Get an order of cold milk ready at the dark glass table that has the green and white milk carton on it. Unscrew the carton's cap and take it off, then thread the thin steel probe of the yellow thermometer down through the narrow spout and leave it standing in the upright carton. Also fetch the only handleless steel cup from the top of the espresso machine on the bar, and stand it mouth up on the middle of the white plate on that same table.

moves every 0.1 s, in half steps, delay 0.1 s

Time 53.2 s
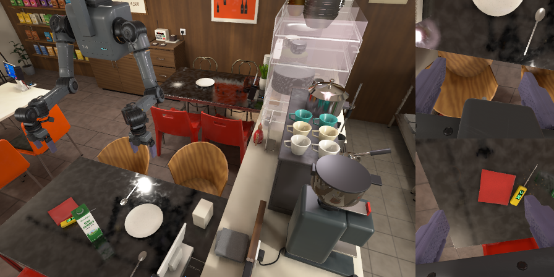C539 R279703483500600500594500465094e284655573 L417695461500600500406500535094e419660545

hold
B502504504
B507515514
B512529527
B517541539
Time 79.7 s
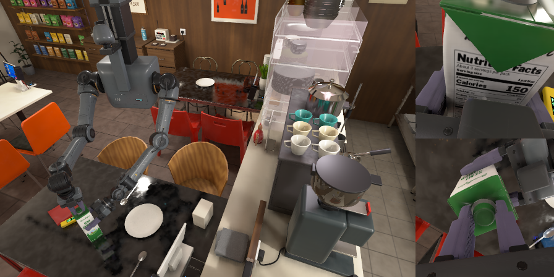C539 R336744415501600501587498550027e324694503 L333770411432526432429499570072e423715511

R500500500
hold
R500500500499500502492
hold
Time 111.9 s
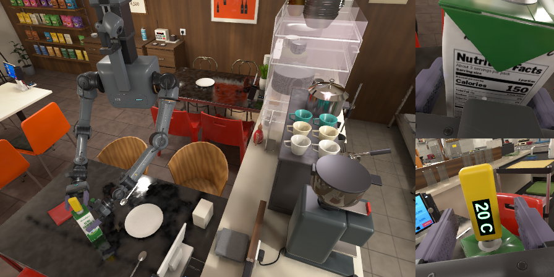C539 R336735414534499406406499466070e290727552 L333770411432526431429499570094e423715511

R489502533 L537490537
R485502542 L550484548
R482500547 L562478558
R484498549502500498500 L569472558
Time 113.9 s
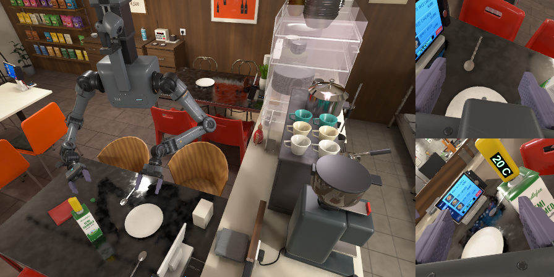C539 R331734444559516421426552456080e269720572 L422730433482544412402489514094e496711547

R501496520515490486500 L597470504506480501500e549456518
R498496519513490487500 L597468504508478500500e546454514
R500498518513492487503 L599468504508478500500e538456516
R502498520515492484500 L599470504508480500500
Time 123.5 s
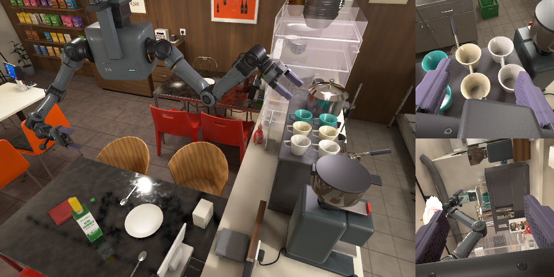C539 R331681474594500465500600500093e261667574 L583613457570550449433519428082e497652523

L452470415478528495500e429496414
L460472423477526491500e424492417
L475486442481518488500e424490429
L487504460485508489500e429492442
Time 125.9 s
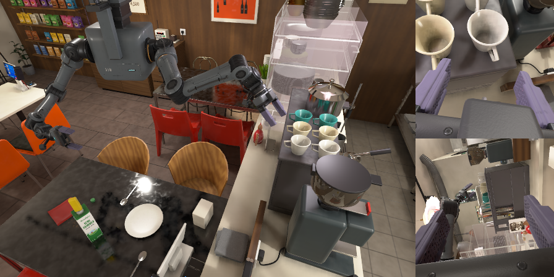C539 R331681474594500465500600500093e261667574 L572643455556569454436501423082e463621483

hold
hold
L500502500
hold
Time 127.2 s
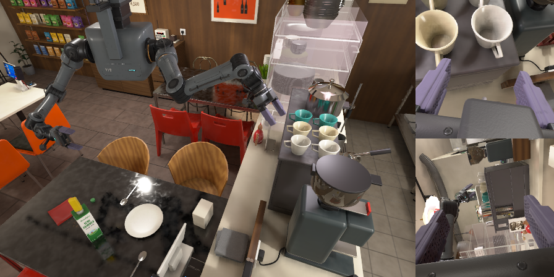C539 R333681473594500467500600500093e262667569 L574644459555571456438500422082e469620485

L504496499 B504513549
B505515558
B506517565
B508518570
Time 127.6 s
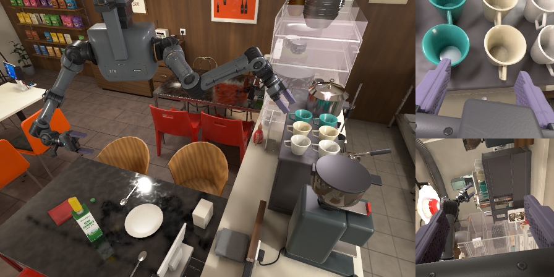C539 R353681465598500480500600500093e268667553 L594644484561571464449500414082e484620495

B508518572
B507517570
B507516565
B506514557
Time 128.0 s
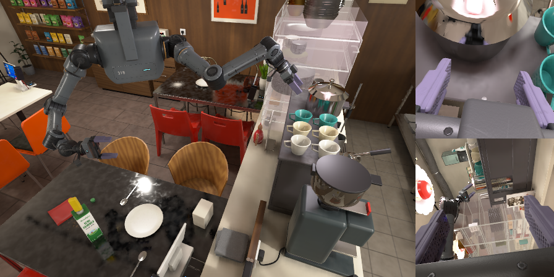C539 R387681458600500502500600500093e285667526 L617643529567571478469500405082e508620516

B505512546
B504509534
B503505521
B501501508
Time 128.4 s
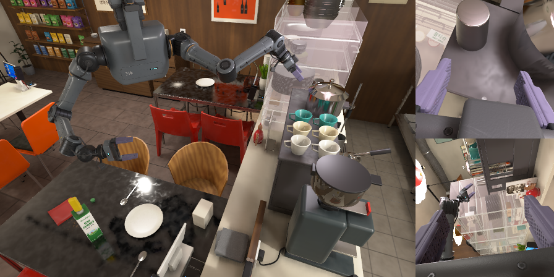C539 R410681458599500516500600500093e299667509 L628643562570571488483500401082e521620533

hold
hold
hold
hold
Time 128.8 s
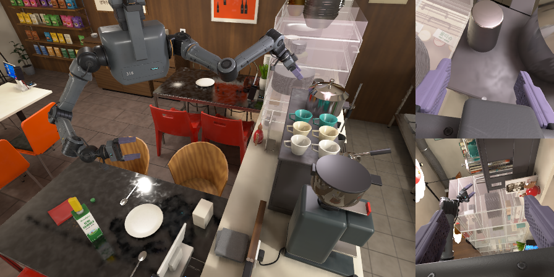C539 R411681458598500518500600500093e300667508 L628644565570571489484500401082e522620534

hold
L509502499
L520506498
L532510498
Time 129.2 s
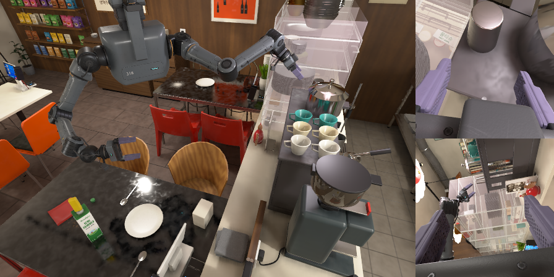C539 R412681458598500518500600500093e300667508 L629644565570571489484500401082e522620535

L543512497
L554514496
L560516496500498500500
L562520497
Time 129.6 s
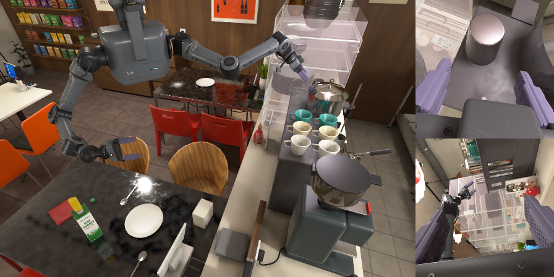C539 R412681458598500518500600500093e300667508 L640647564570571489485500401082e528618541

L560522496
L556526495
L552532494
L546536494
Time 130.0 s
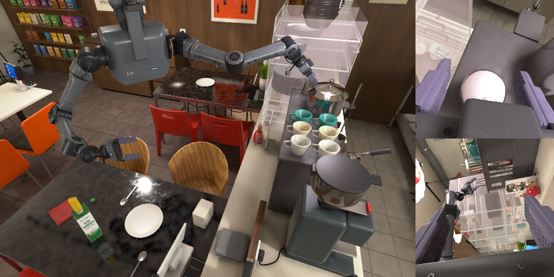C539 R412681458598500518500600500093e300667508 L653653563569571490485500401082e534615550

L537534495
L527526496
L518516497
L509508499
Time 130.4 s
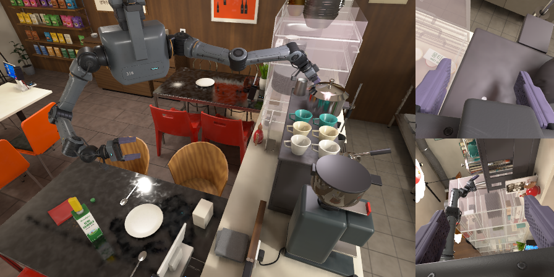C539 R412681458598500518500600500093e300667508 L660659562570571490485500401082e537615556

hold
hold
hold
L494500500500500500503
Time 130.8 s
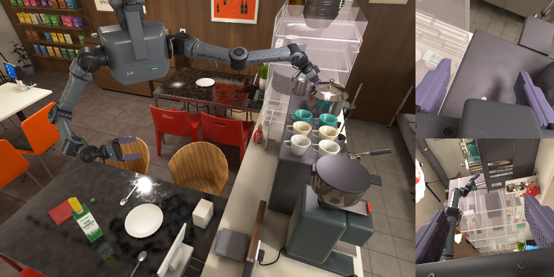C539 R412681458598500518500600500093e300667508 L661660562570571490485500401082e537615557

L487500502500500500506
L479500501
L472498503500500500509
L465496503e477512461
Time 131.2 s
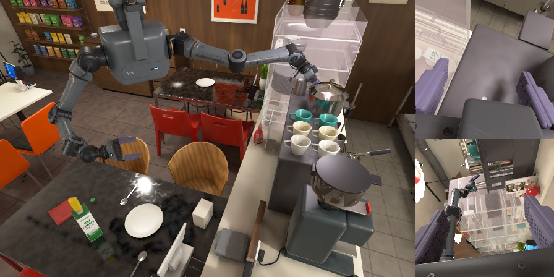C539 R412681458598500518500600500093e300667508 L656660562570571489485500401092e534618551

L461496504e475512460
L461500504500498500500
L461502504
L459502503
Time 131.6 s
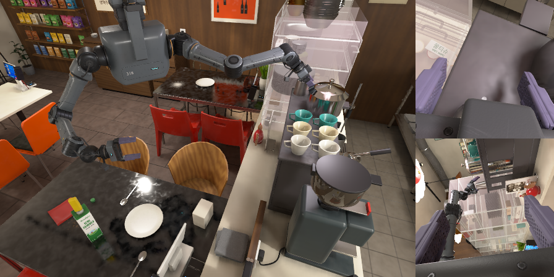C539 R412681458598500518500600500093e300667508 L647659563570570490486500401092e528621543

L461502504
L465502503
L470502503
L478502503
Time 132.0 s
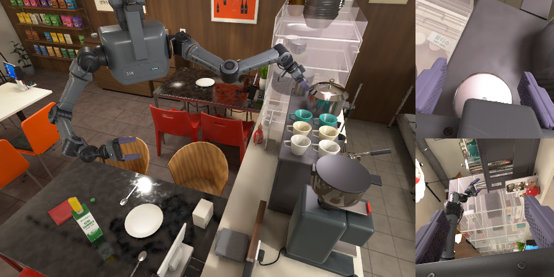C539 R412681458598500518500600500093e300667508 L639660564570570490486500401092e524625538

L484502503
hold
hold
hold
L503500503500500500493
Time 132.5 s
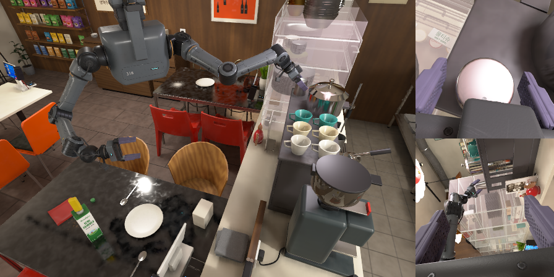C539 R412681458598500518500600500093e300667508 L637660564570571490486500401092e522626537

L507502504
L505502504
hold
hold
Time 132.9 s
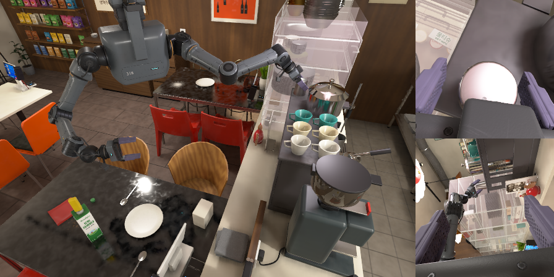C539 R412681458598500518500600500093e300667508 L638660565570571490486500401085e523626538

L500500500500500500493
hold
L500500500500500500493
hold
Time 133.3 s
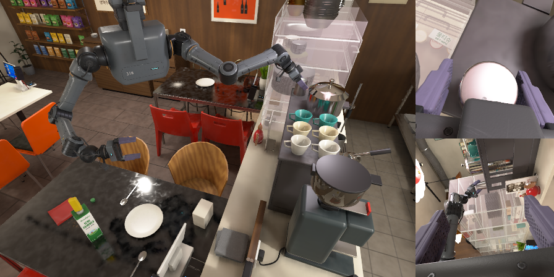C539 R412681458598500518500600500093e300667508 L638660565570571490486500401071e523626538

L500500500500500500493
hold
L500500500500500500493
hold
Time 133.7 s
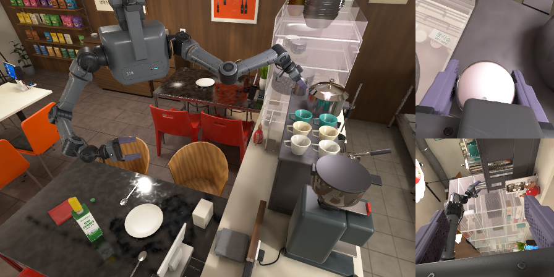C539 R412681458598500518500600500093e300667508 L638660565570571490486500401064e523626538

hold
hold
L500500500500500500493e499512504
Le498542518
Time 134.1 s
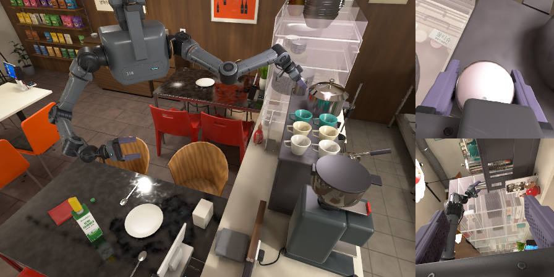C539 R412681458598500518500600500093e300667508 L638660565570571490486500401061e523627538

Le498564533
L500500500e498566539
Le497564543
Le497560547
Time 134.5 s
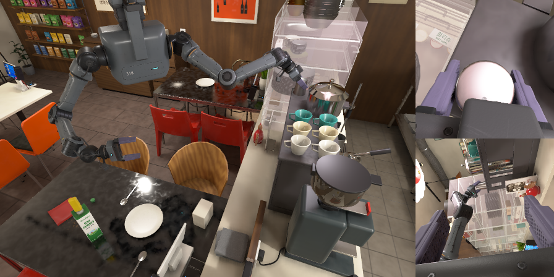C539 R412681458598500518500600500093e300667508 L638660565570571490486500401061e523641547

Le497554549
Le495550549
Le495544549
Le493540546
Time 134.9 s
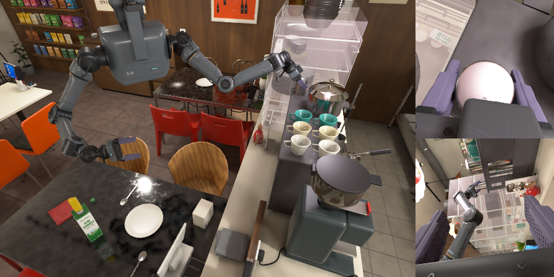C539 R412681458598500518500600500093e300667508 L638660565570571490486500401061e522652558

Le492534544
Le493530542
Le493526540
Le494522538
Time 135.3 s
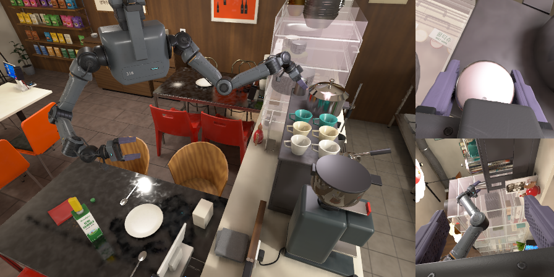C539 R412681458598500518500600500093e300667508 L638660565570571490486500401061e521659568

Le493518534
Le495516530
Le496512530
Le498510531
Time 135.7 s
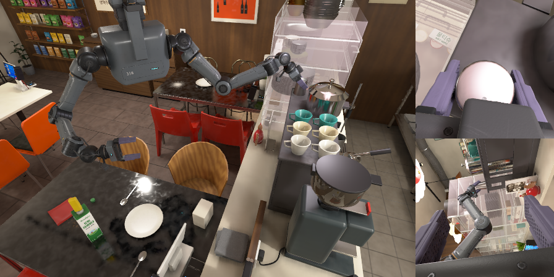C539 R412681458598500518500600500093e300667508 L638660565570571490486500401061e520662576

Le500506527
Le500504525
Le501502528
Le503500528
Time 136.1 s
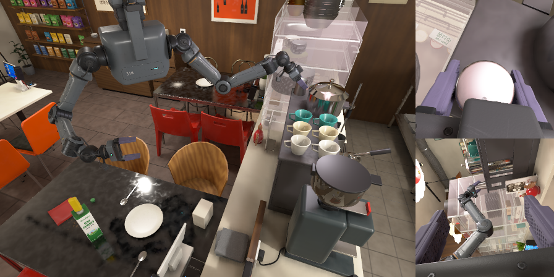C539 R412681458598500518500600500093e300667508 L638660565570571490486500401061e520663580

L500498500e505496523
L498488499e507494511
L493476496
L480466489497502497500
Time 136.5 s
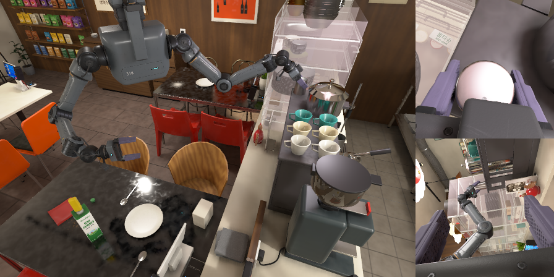C539 R412681458598500518500600500093e300667508 L637657565570571490486500401061e521663585

L464466480494504494500
L440480470491504489500
L423494460488504486500
L411504456486506485500
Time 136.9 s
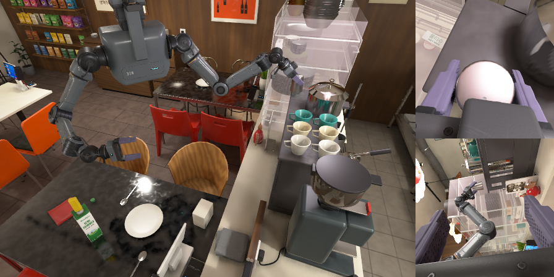C539 R412681458598500518500600500093e300667508 L627652560574565484483495402061e516667582

L412504454486506485500
L413508451486508485500
L415514445485510487500
L419522440484514491500
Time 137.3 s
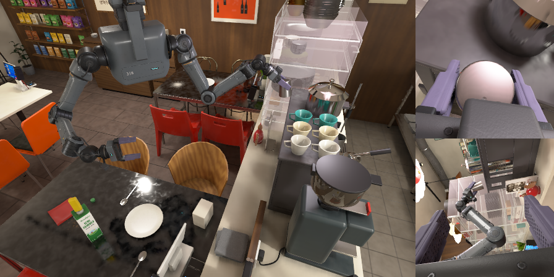C539 R412681458598500518500600500093e300667508 L608654549580554474477487404061e497679577

L426528436485516493500
L427530432484518493500e411512458
L427532434483518494500e411508465
L427534434485518495500e409500464
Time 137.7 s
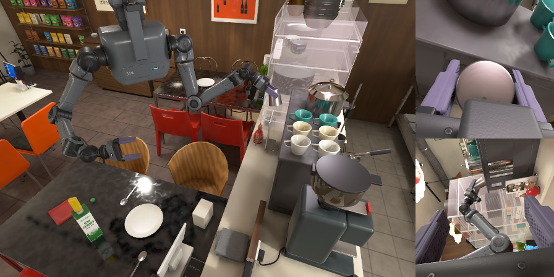C539 R412681458598500518500600500093e300667508 L591660535579545458464477409061e476684568

L427532432485518495500e419504497
L426530432483518494500e434516548
L425530433483518494500e446520577
L425530433484518493500e455514586
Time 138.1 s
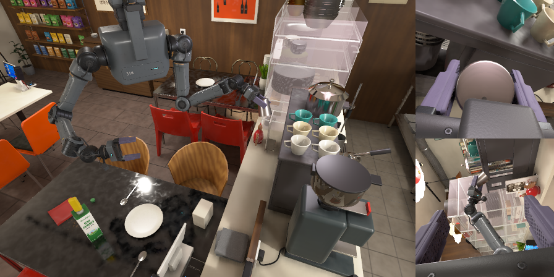C539 R412681458598500518500600500093e300667508 L574667520574536443452468418061e458686569

L426530432485520495500e467508588
L425528433483520501500e487504586
L426524438483522507500e492502563
L426520438486524512500e493500527
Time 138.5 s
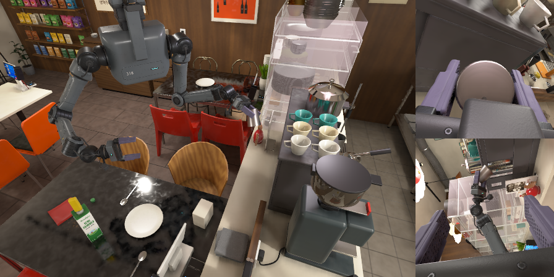C539 R412681458598500518500600500093e300667508 L555674504563526427439458433061e450688590

L424516435484526516500
L424512435484526518500
L425512440485526520500
L426512438485526520500
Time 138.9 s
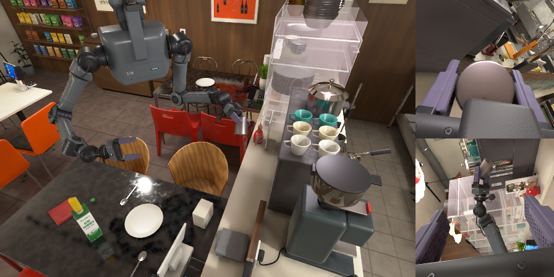C539 R412681458598500518500600500093e300667508 L540677491547524415435444449061e448688590

L427510439484526518500
L426510438484526518500
L425510440486526518500e520502504
L425510440485526520500e522502503
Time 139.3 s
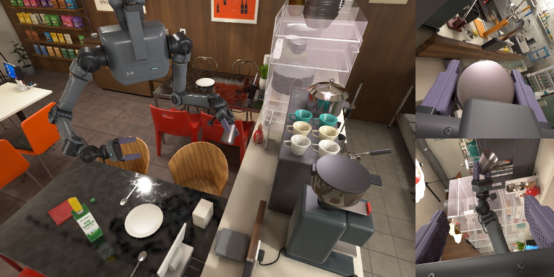C539 R412681458598500518500600500093e300667508 L521679475523517404437428472061e450688589

L426512442483526520500
L424510444484526518500
L422508449486526518500
L421506466493524521500
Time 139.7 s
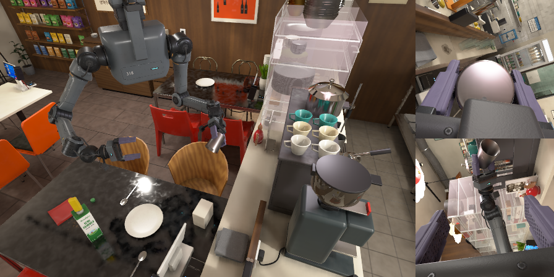C539 R412681458598500518500600500093e300667508 L507681464504508400444418491061e451688586

L418504482501524523500
L416502492505524525500
L417500498505526525500
L416498500505526525500e494500494
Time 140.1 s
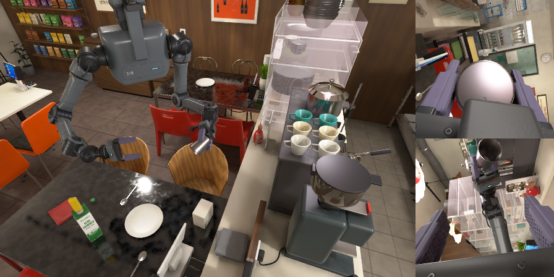C539 R412681458598500518500600500093e300667508 L488682460485507401459409500061e450688584

L414498499505526523500
L414498499505524523500
L416498500507524525500
L416498500507526525500e514502502
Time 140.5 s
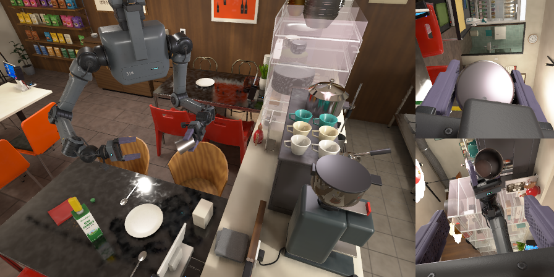C539 R412681458598500518500600500093e300667508 L466682460463506407479402502061e448688583

L418496501505526523500e518502504
L425498503504522520500e505500497
L434496502504518520500
L451496501503514516500
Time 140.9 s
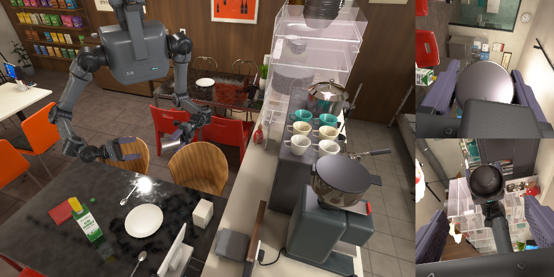C539 R412681458598500518500600500093e300667508 L451681461448502415494400501061e450688583

L470498501501510509500e508502501
L485500501e511502504
hold
hold
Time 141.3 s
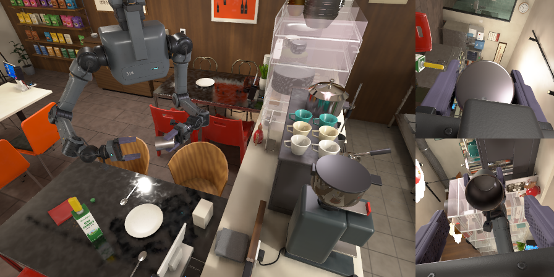C539 R412681458598500518500600500093e300667508 L445681461443500418500400500061e451688582

L500500500
E493502
E475509
E448519
E418529
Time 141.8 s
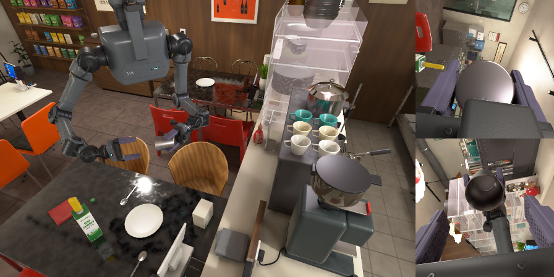C539 R412681458598500518500600500093e300667508 L445681461443500418500400500061e451688583

E390539
E367547
E350553
E340556
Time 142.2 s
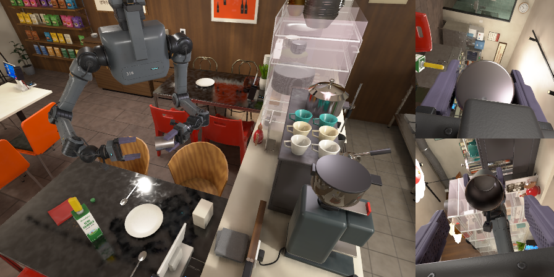C539 R412681458598500518500600500093e300667508 L445681461443500418500400500061e451688583

E338557
E344555
E357550
E377543
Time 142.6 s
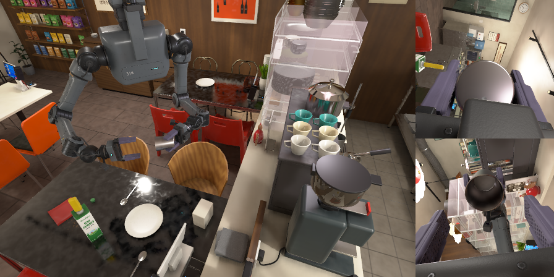C539 R412681458598500518500600500093e300667508 L445681461443500418500400500061e451688583

E404534
E434524
hold
hold
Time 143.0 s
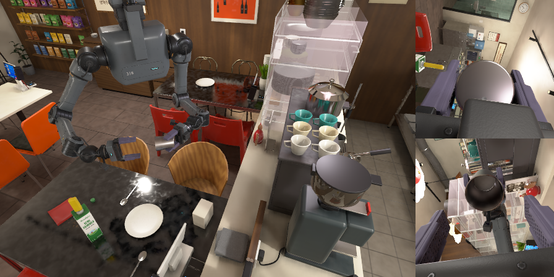C539 R412681458598500518500600500093e300667508 L445681461443500418500400500061e451688583

hold
hold
hold
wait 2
R508500501
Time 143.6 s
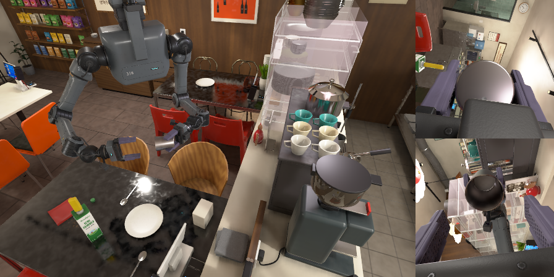C539 R412681458598500518500600500093e300667508 L445681461443500418500400500061e451688583

R517500505
R529498509
R538498513
R548500517
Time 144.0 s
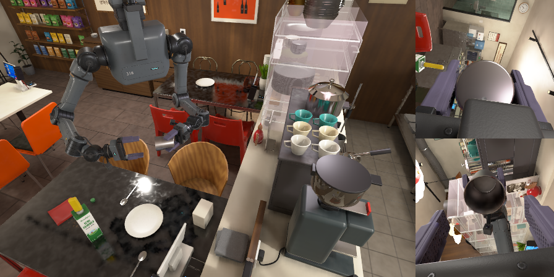C539 R416681460598500518500600500093e302669508 L445681461443500418500400500061e451688583

R554500518
R554498514
R555500512
R551500510500502500500
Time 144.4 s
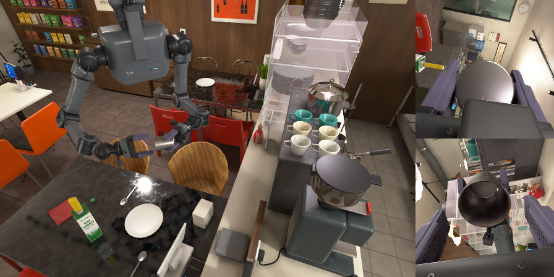C539 R430681463598500518500600500093e310674507 L445681461443500418500400500061e451688583

R543498508
R531500508
R520500504
R510500502
